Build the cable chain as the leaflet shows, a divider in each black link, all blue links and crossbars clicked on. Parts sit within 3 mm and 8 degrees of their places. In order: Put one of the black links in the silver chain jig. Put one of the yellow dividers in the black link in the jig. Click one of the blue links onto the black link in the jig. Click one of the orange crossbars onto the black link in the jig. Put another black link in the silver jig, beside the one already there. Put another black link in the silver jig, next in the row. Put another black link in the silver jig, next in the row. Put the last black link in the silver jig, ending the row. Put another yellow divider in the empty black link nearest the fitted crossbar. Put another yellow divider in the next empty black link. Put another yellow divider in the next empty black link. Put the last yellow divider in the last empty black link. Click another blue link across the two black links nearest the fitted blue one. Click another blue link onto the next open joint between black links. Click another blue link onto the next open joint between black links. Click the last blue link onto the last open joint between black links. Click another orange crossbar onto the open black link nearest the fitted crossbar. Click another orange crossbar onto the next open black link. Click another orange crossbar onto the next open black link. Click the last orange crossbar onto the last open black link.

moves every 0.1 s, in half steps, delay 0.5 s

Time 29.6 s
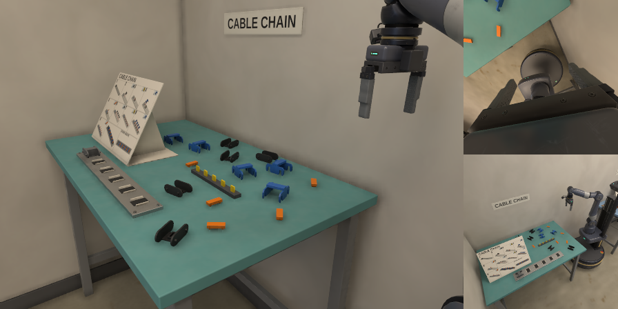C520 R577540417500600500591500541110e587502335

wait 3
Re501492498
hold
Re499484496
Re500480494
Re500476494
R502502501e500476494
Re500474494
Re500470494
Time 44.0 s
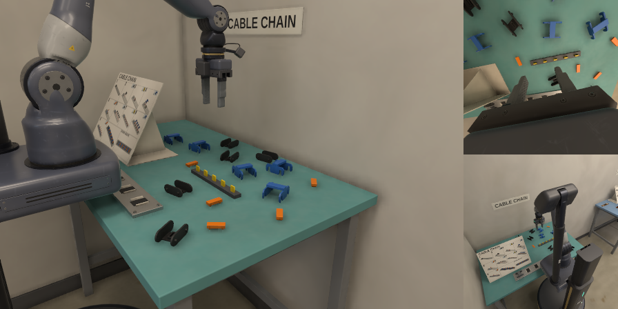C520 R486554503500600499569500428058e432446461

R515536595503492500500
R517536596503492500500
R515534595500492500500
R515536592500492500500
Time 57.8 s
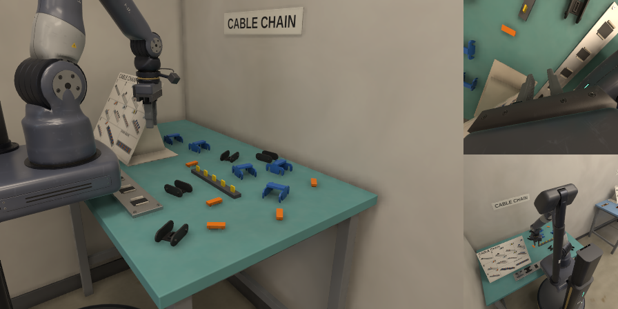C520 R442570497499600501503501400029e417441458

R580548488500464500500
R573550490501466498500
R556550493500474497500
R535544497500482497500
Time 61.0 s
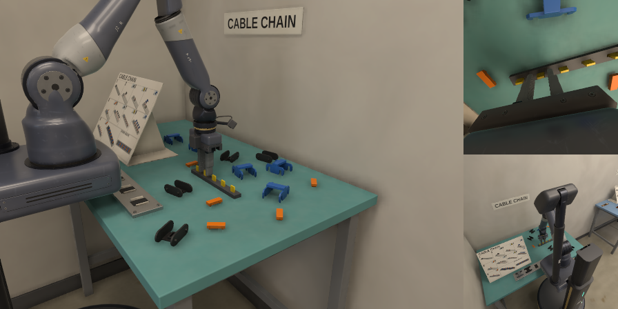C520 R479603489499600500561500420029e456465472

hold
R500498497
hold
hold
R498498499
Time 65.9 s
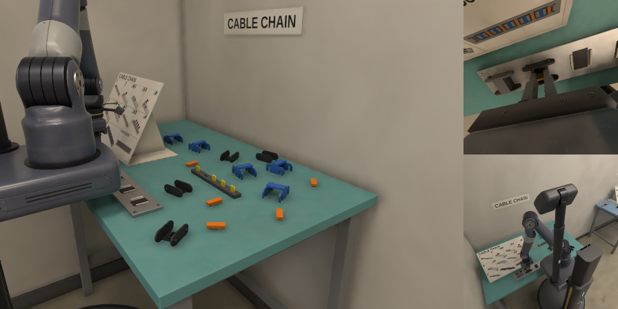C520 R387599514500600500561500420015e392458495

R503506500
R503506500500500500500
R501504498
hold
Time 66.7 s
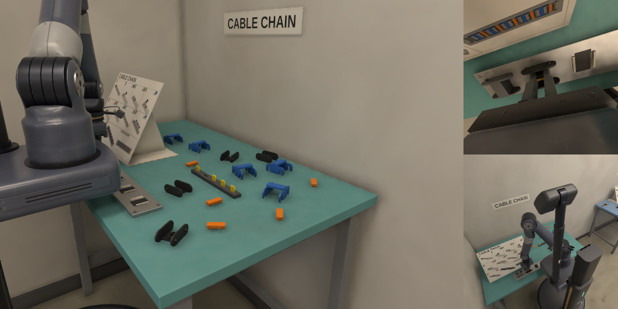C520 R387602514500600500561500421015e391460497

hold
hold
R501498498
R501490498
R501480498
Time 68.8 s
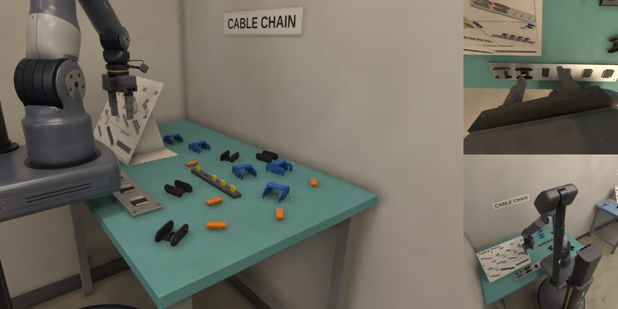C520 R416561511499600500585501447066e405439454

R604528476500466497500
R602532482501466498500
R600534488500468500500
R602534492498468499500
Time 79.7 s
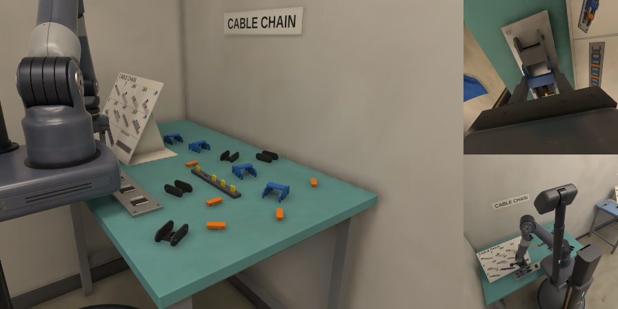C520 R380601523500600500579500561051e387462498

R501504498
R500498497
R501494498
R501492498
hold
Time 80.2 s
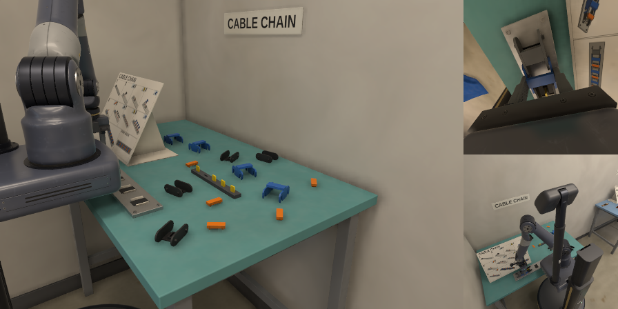C520 R380601523500600500579500561051e387462498

hold
R501496498
R501498498500500500515
hold
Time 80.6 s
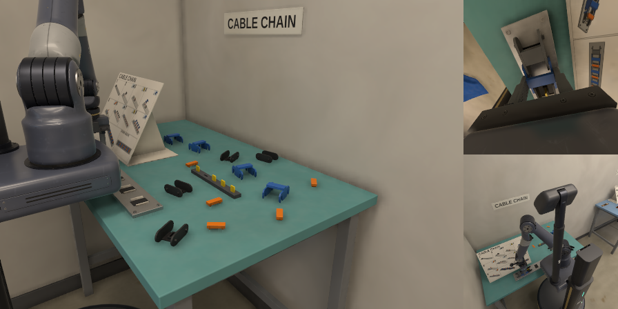C520 R380601523500600500579500561051e387462498

hold
R500500497
hold
R501492498
R501482498
R501470498
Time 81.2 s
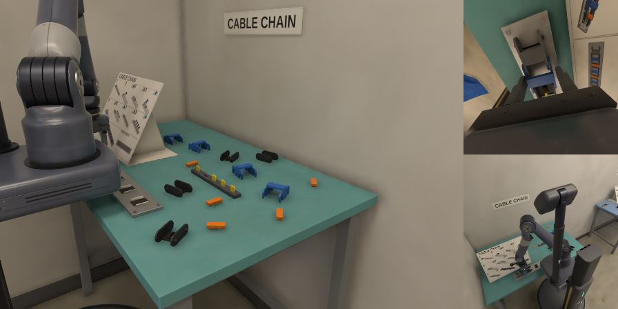C520 R380601523500600500579500561066e387462498

R504462498500500500465
R516450492500502500500
R533440487500506500500
R554434479500508500500
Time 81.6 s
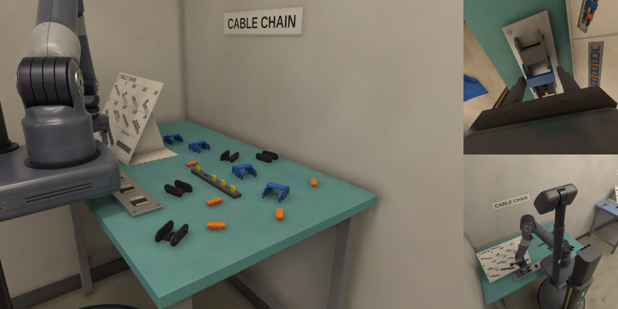C520 R380599523500600500579500561066e388460496

R572436472500510500500
R583440468500512500500
R587442466500512500500
R588444467498512499500
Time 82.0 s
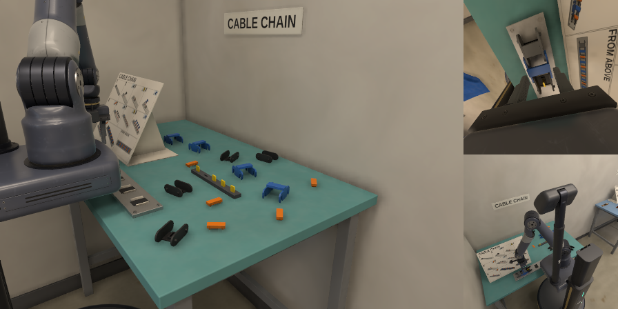C520 R385587522500600500581500558039e392453487

R588444467500512497500
R590444465500512497500
R588448467498512499500
R594456469498512499500
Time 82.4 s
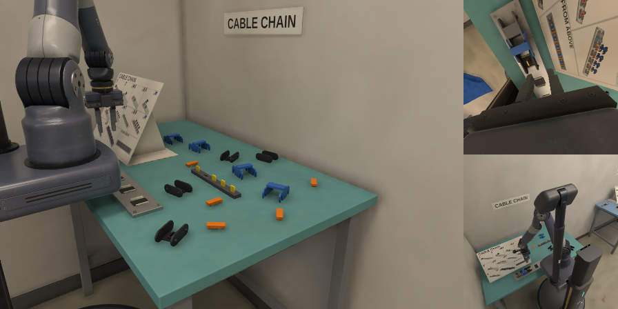C520 R401575516499600500585501552031e402444471

R599466470498514499500
R603480471500514497500
R605496475500514497500
R604510476498514499500
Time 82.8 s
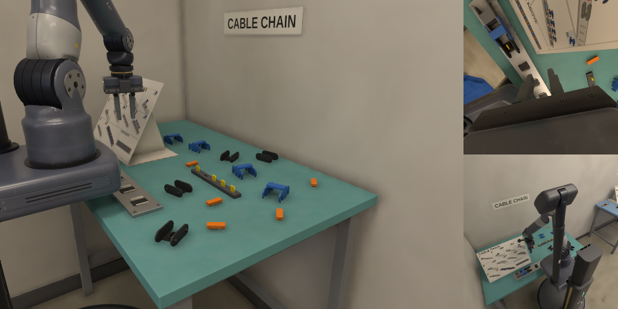C520 R420563509499600500590501544031e406439456

R605520477498514499500
R605524477501512498500
R604526479501512498500
R604526479498514499500
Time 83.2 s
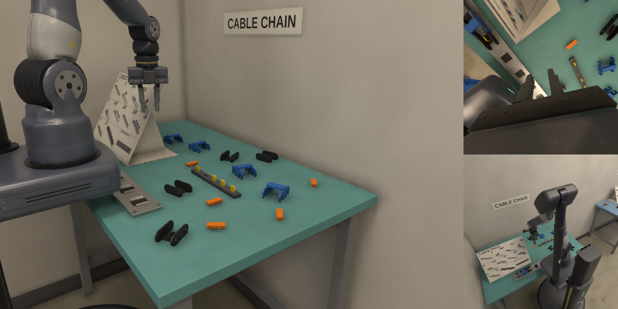C520 R442558503499600500594500534031e411439452

R606526480498514499500
R607526479500512497500
R604526479500514497500
R604528479500514497500
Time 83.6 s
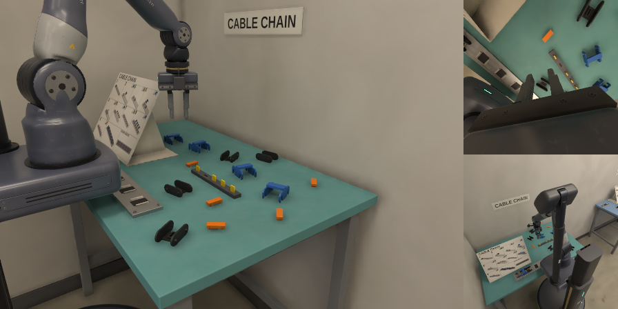C520 R465563498499600501597501525031e423442458

R604528479498512499500
R604528479500512500500
R603528481501514498500
R601528479500514497500
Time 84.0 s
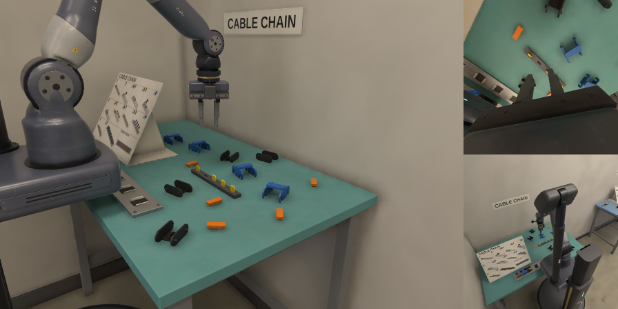C520 R491569494499600500599501513031e439449461

R601530479500514497500
R601530479501514498500
R600528481500514500500
R600526481498512499500
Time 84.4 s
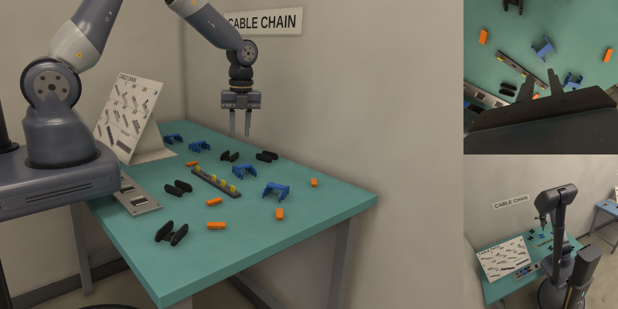C520 R511575490499600500600501505031e454459462

R601528479500512497500
R599532480501512498500
R587534481501512498500
R565536487500510497500
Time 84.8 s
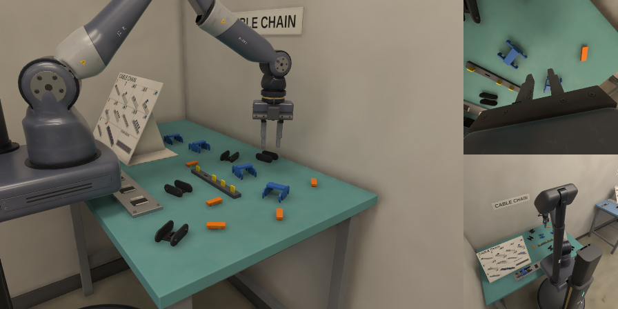C520 R533581486499600500600501494031e469473461

R542534492500506497500
R518526496
R504518498
R500510500500500500500
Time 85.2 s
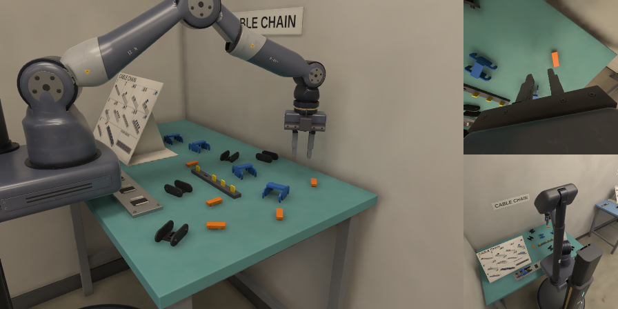C520 R555588482499600500599501485031e482492459

R500504500
hold
hold
hold
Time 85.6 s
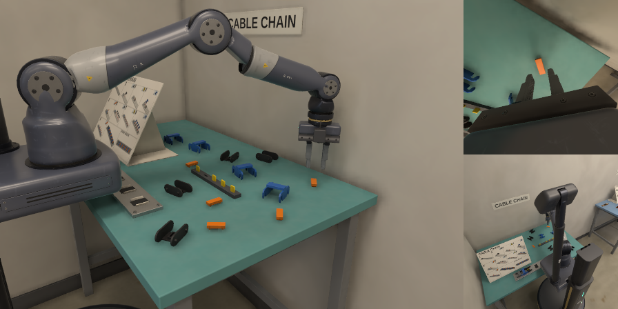C520 R560595481500600500598500482031e485502459

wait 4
R496498499
hold
hold
hold
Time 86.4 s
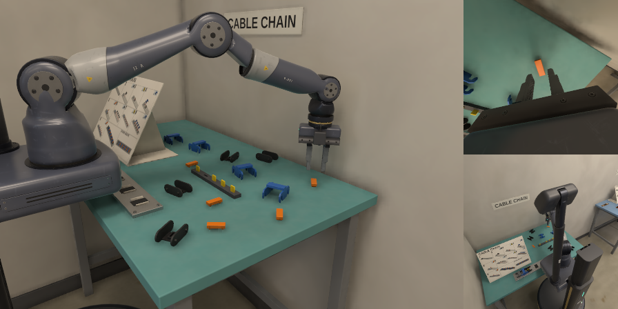C520 R560595481500600500598500482031e486503459

R497514500
R496532502500502500500
R496544502
R497544500
R498530499
R500514500
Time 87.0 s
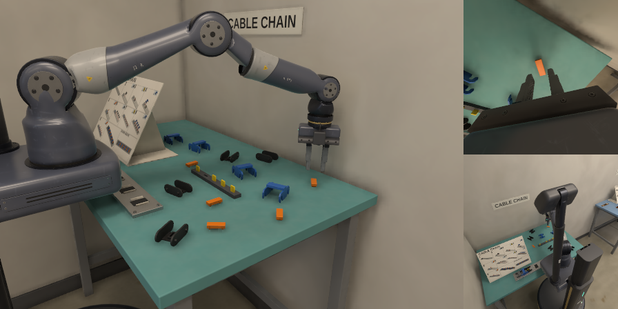C520 R560596481500600500598500482031e486503459

hold
R498500499
R498498499501500498469
hold
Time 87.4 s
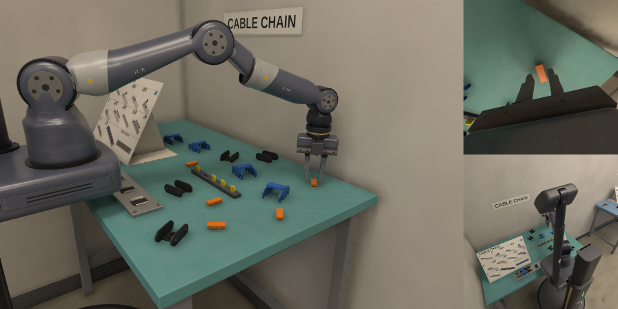C520 R560605481499600500598501482031e487508460

hold
hold
hold
hold
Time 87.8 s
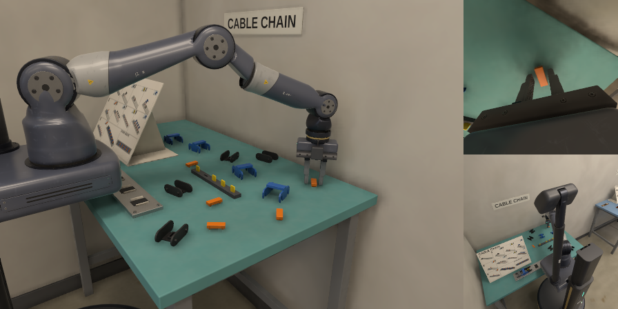C520 R560606481500600500598500482031e487509460

R498496499
R498486499
R498474499
R498460499
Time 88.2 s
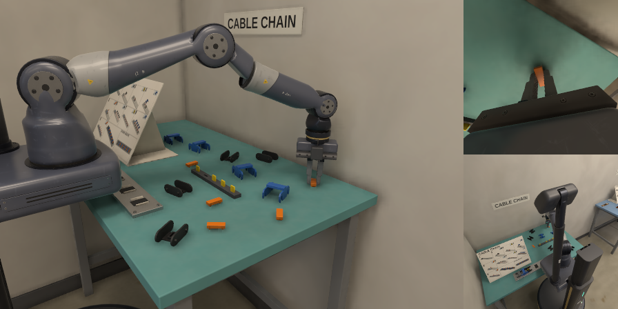C520 R560606481500600500598500482015e487509460

R494448501
R480436503499502502500
R461430508499506502500
R433436515499508502500
R410450519499510502500
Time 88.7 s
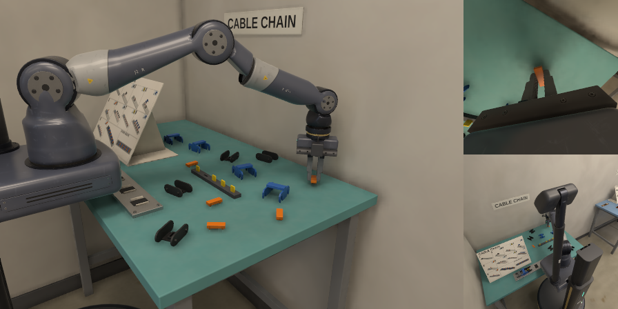C520 R560601481500600500598500482015e486505460

R399462521499512502500
R393468521499512502500
R393472521500512503500
R396474521500512503500
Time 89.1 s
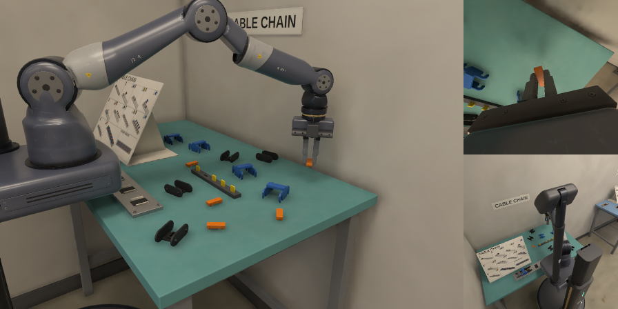C520 R551587483500600500598500478015e480489460

R394474520498514503500
R394474520498514503500
R393476519499512502500
R393476519499512502500
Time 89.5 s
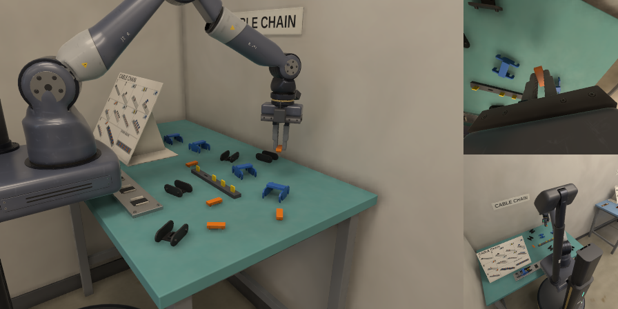C520 R529580487499600499595500469015e467470462

R393476519500512503500
R394476520500512503500
R395478518499512502500
R393476519498514503500
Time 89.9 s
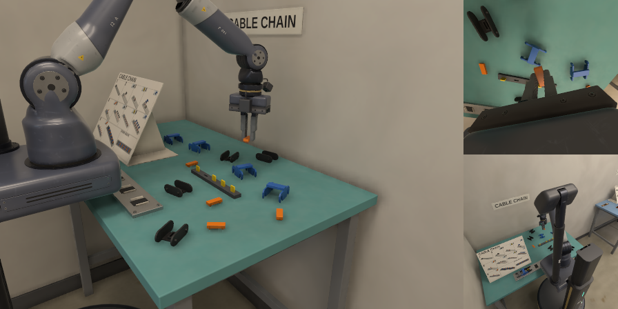C520 R506575492498600498591501460015e452458463

R393476519498514503500
R394476517499512502500
R395478518500512503500
R394478520500512503500
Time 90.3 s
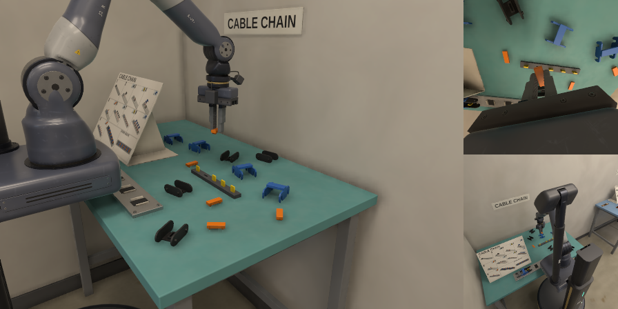C520 R482570496497600497587501451015e437449463

R397478519499512502500
R395480518498512503500
R394488520499512504500
R393500521500514503500
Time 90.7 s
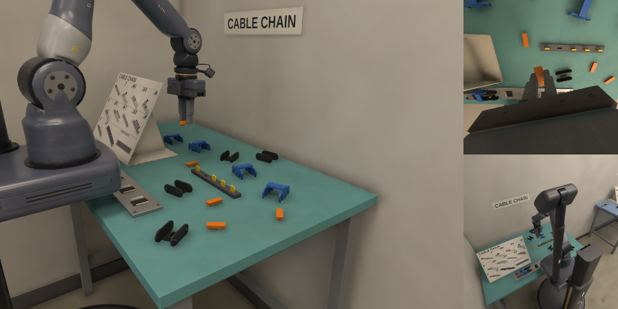C520 R458565500496600497582501443015e423443460

R396520521499514502500
R399536523499512502500
R406550524499510504500
R410558522499510504500
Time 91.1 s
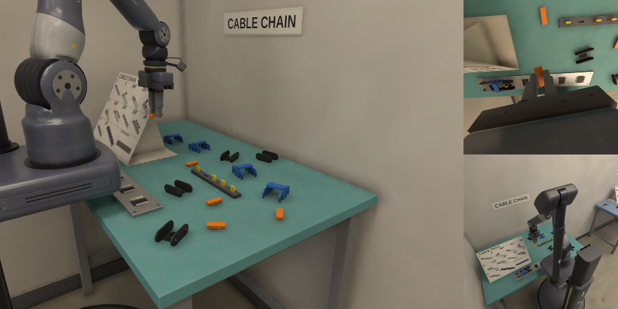C520 R435561504495600496576501435015e411440456

R416562521500512503500
R417564522499512502500
R421566520499510502500
R430568519500508503500
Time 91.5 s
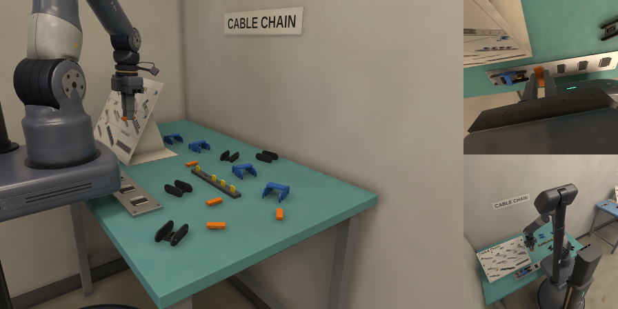C520 R413568508494600495570500428015e407441463

R450560512500506503500
R471550508502504501500
R489532504
R499520502
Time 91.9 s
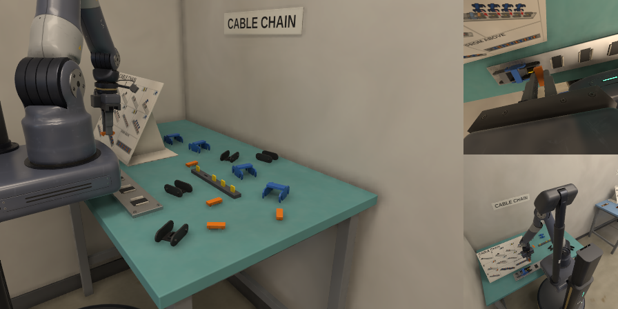C520 R394583512493600494563499423015e400448479

R500510500
R500506500
hold
hold
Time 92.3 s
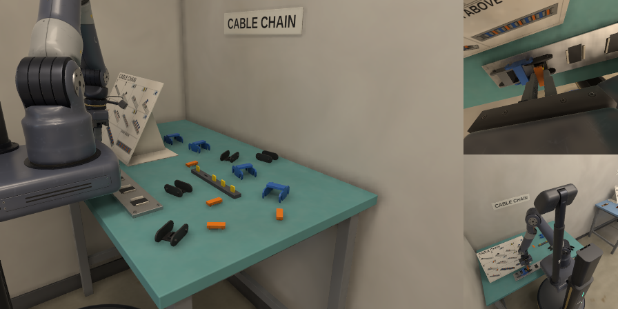C520 R387593514493600494561500421015e395455490

hold
hold
hold
hold
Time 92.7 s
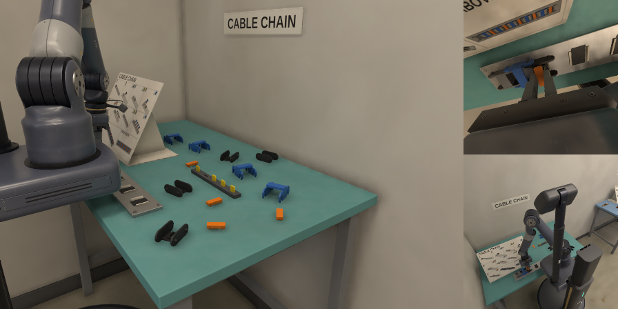C520 R387595515492600494561500421015e395456492

hold
R504500498
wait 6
R500502497500502500500
R499504494
R499506494
R501508498
R504506501
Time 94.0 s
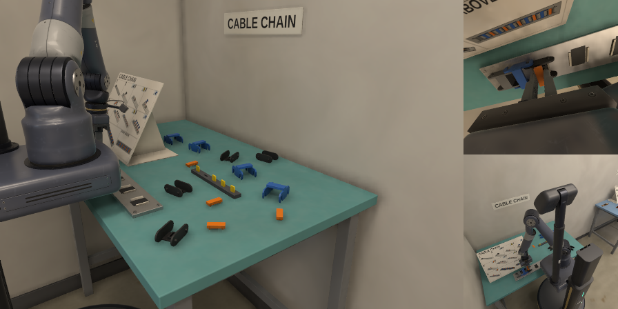C520 R387595515492600494561500421015e395456492

R506502502501500498500
R504502501506500492500
R501504498511500486500
R498506499509500489500
